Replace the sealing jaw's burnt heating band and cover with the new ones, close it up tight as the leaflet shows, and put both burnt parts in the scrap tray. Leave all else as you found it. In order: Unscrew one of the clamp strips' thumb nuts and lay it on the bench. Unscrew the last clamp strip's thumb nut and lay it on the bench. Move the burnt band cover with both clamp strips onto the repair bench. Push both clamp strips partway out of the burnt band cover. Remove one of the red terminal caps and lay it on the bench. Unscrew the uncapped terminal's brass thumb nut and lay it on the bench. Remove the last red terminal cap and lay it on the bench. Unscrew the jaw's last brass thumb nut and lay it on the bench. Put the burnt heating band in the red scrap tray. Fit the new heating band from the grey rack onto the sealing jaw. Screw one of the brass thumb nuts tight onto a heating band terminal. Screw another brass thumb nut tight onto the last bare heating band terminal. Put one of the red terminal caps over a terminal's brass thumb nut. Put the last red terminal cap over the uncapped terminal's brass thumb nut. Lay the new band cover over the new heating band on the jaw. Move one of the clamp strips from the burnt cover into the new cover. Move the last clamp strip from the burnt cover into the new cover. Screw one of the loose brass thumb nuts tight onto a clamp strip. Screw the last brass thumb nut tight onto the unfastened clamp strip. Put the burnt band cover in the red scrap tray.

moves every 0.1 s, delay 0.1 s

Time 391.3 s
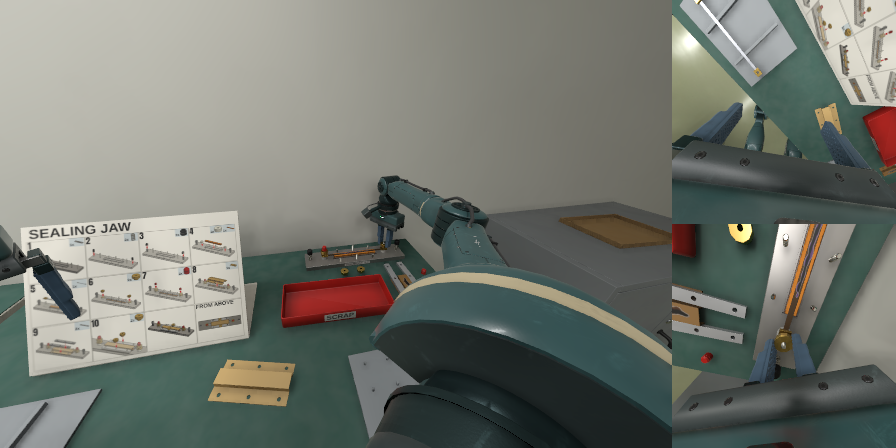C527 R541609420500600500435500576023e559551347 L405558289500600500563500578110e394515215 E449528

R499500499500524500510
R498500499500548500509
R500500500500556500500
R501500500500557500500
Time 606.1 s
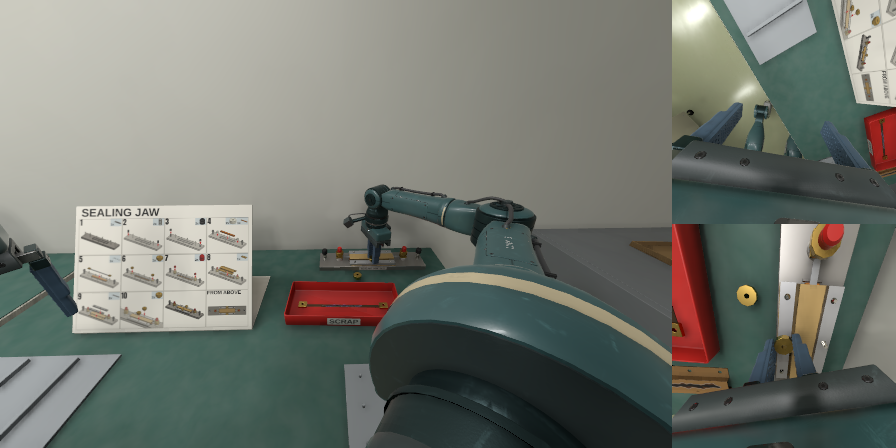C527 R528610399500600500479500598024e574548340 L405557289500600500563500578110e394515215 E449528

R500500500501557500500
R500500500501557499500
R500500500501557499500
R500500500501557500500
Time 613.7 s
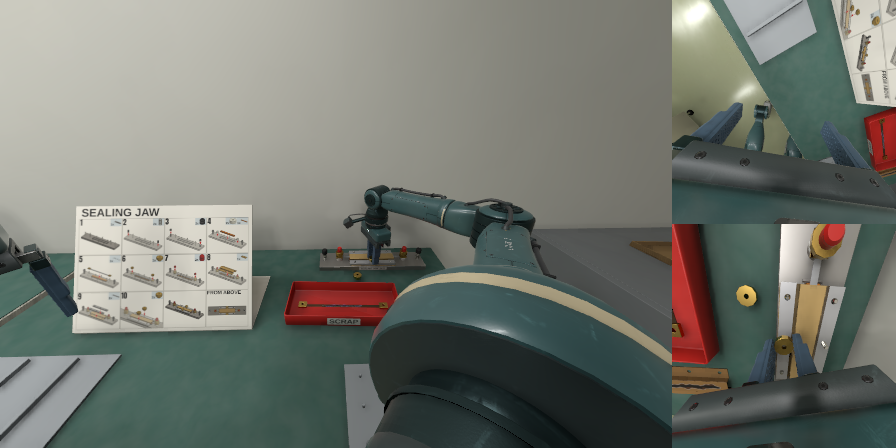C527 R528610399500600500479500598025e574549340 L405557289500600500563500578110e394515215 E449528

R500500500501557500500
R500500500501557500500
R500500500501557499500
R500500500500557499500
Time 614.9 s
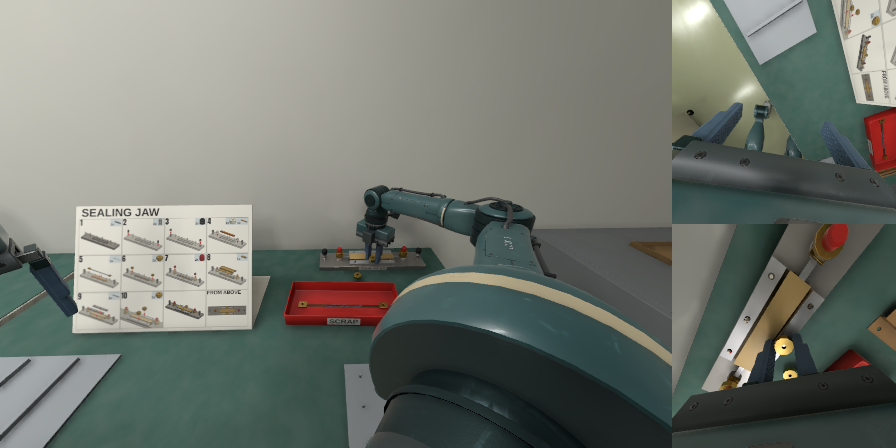C527 R528610399500600500571500430025e574548340 L405557289500600500563500578110e394515215 E449528

hold
hold
R500500500500507500500
R500500500500515500500
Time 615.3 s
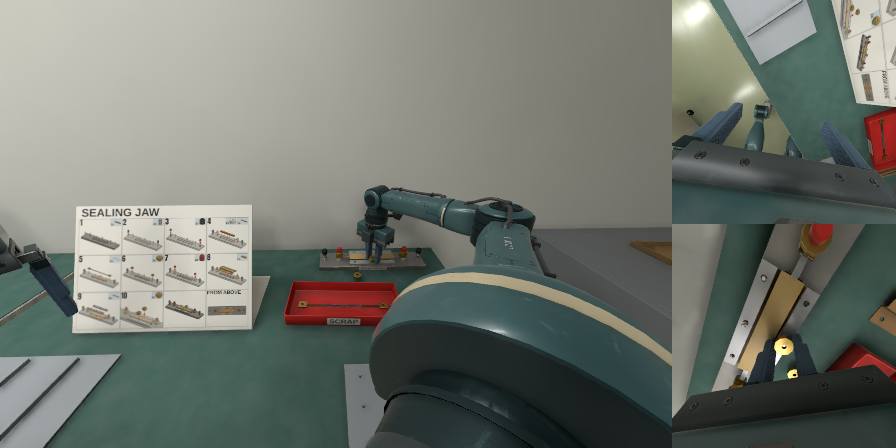C527 R528610399500600500567500426025e574548340 L405557289500600500563500578110e394515215 E449528

R500500500500518500500
R500500500500517500504
R500500500500517500500
R500500500500517500500
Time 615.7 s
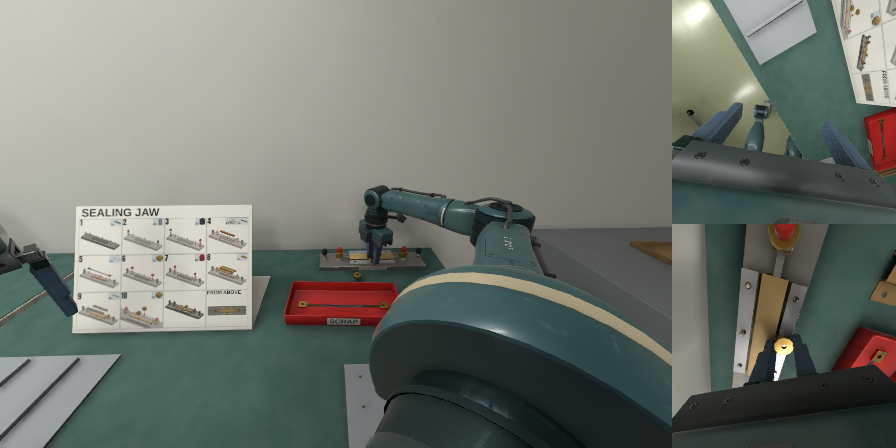C527 R528610399500600500546500411024e574548340 L405557289500600500563500578110e394515215 E449528

R500500500500513500500
R500500500500497500500
hold
hold
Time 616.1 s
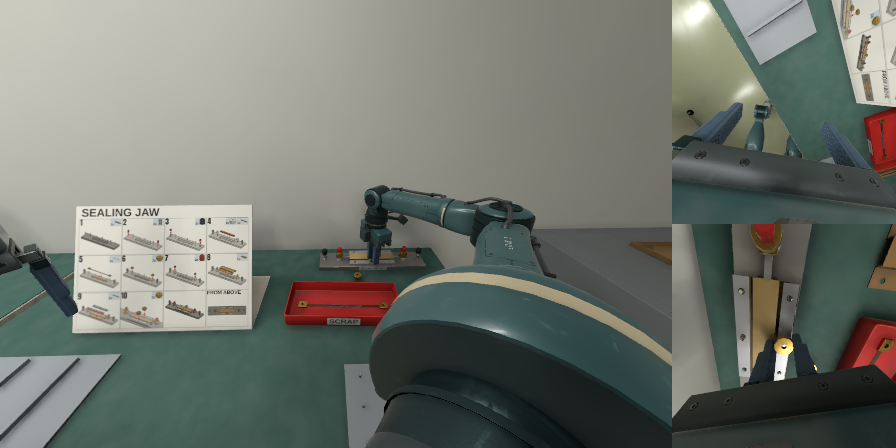C527 R528610399500600500538500408024e574548340 L405557289500600500563500578110e394515215 E449528

hold
hold
R500500500500499500511
hold
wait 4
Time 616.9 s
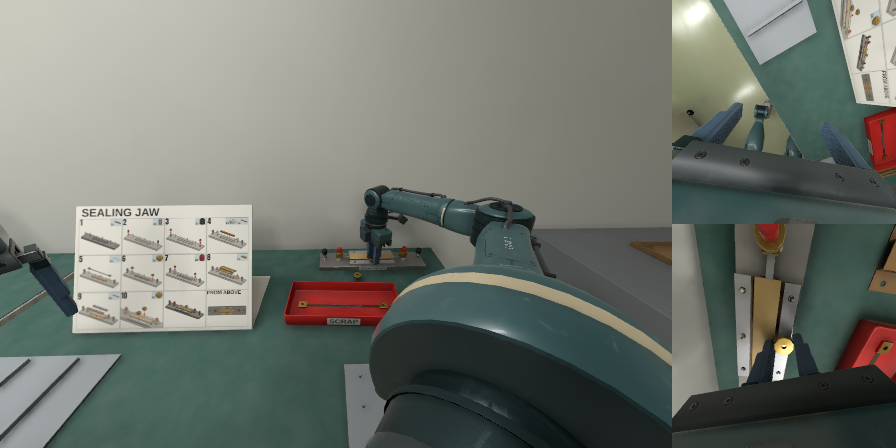C527 R528610399500600500539500408031e574548340 L405557289500600500563500578110e394515215 E449528

hold
hold
R500493500
R500487500500498500500
R498486498500487500500
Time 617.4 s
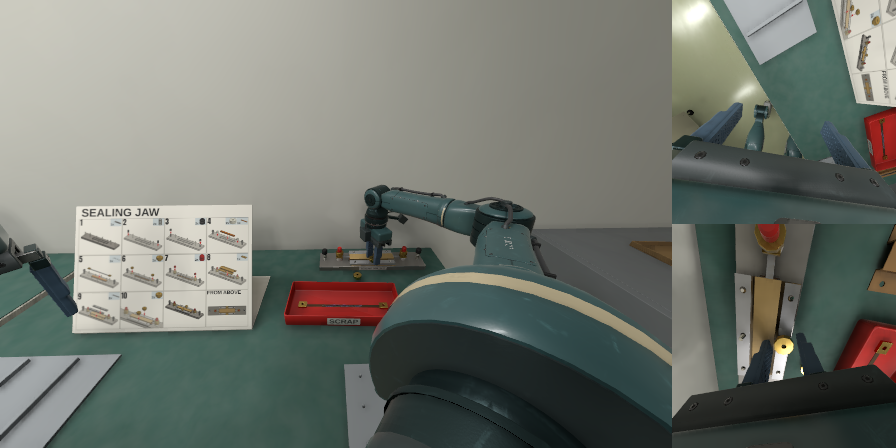C527 R528609399500600500540500408034e574548340 L405557289500600500563500578110e394515215 E449528

R495489495500473500500
R491492491499461500500
R488495488499455500500
R486498487500452501500
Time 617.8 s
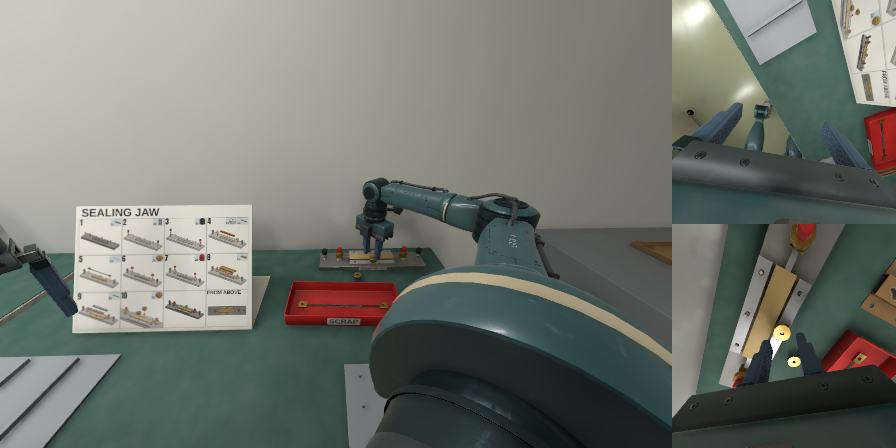C527 R526604397500600500571500429034e574546339 L405557289500600500563500578110e394515215 E449528

R486500487500451501500
R487502487499451500500
R487504487499452500500
R488506488500452500500
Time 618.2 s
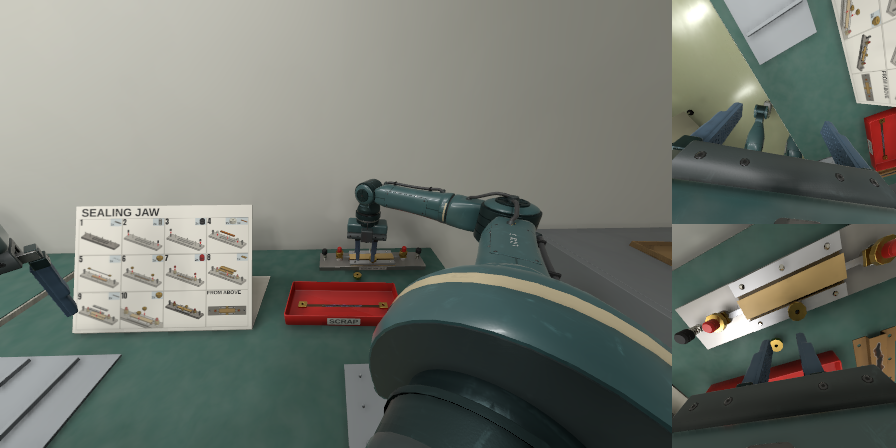C527 R520604391500600500600500496034e575546339 L405557289500600500563500578110e394515215 E449528

R489509489500453500500
R492510492499459500500
R495510496499467500500
R498507498500481500500
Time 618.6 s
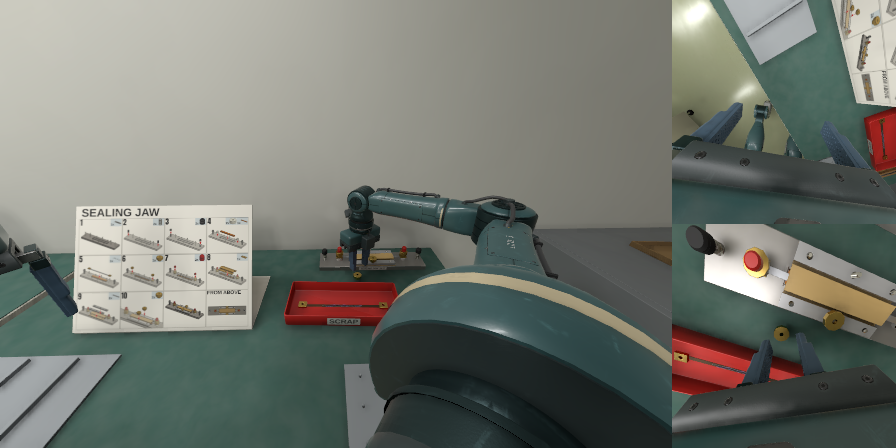C527 R515607386500600500579500561034e574547340 L405557289500600500563500578110e394515215 E449528

hold
hold
hold
R500507501500501500500
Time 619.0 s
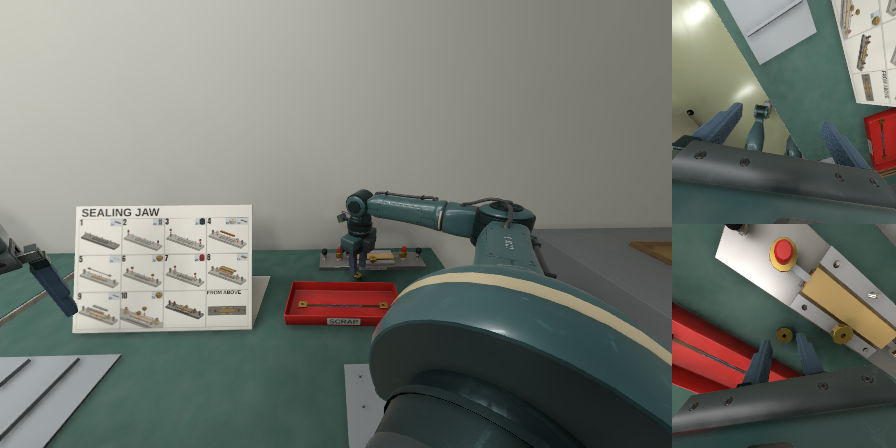C527 R515609386500600500568500574034e574548340 L405557289500600500563500578110e394515215 E449528

R500514501500502500500
R500516501
R500513500
R500509500
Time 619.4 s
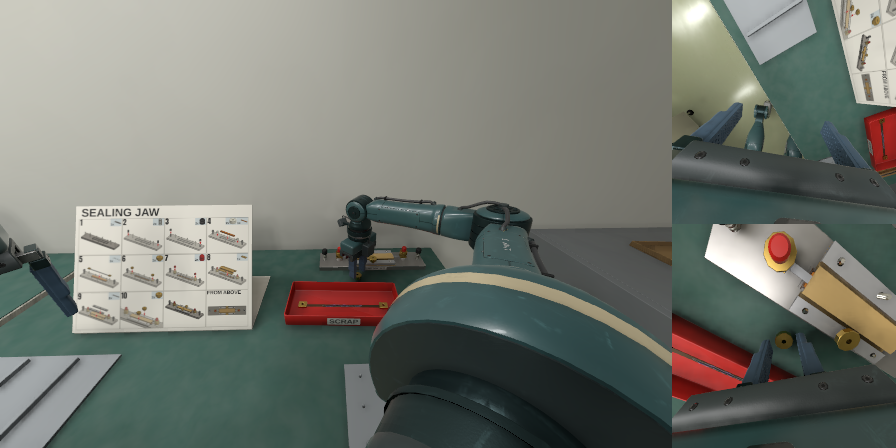C527 R515614386500600500569500572034e573550340 L405557289500600500563500578110e394515215 E449528

R500504500
hold
hold
R500500500500500500484
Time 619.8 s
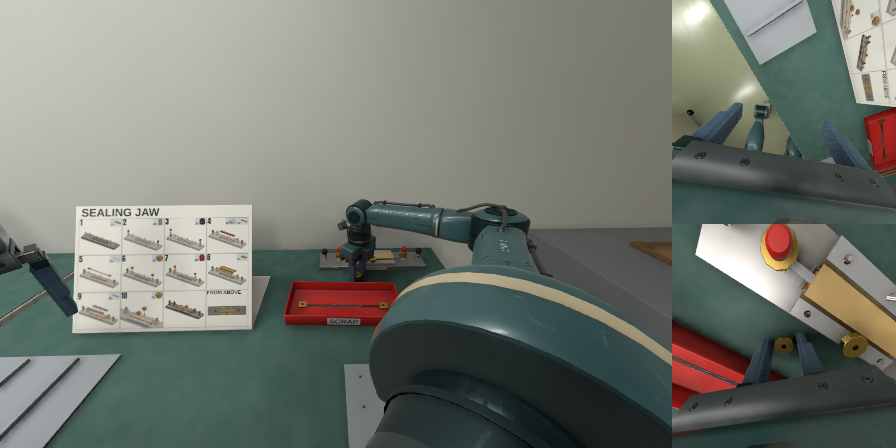C527 R515616386500600500569500572034e573551340 L405557289500600500563500578110e394515215 E449528

hold
hold
hold
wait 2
R500492501500492500500
